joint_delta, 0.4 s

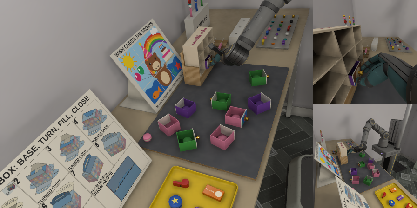R joints 19 52 40 101 75 -76 16, 585 -34 72, 73 -15 -67, -21 -98 0, 24, tips 13 21 104, 18 58 105, 3 58 105. Torso joints 529. Base. Camera 311 948 677, 41 -68 -61, -91 -38 -19

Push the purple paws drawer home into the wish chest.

R493512496470500504483501t500500500i500500500m500500500
